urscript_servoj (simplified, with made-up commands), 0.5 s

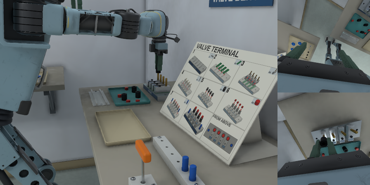R joints 106 -2 -83 40 -99 90 -127, 629 -32 114, -1 0 -100, -20 -98 0, 23. L joints 10 127 45 121 -45 92 -129, 330 279 391, 0 0 -100, 0 -100 0, 110. Torso joints 444. Base. Camera -52 -1196 381, 42 86 -28, 90 -44 -1
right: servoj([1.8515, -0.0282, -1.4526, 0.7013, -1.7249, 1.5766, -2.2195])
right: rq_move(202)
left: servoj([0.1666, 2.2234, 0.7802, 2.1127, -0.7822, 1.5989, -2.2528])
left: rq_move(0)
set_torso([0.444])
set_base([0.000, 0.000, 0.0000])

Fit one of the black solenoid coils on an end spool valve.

right: servoj([1.8378, -0.0256, -1.4579, 0.7047, -1.7299, 1.5628, -2.2190])
right: rq_move(222)
set_base([0.000, 0.000, 0.0001])
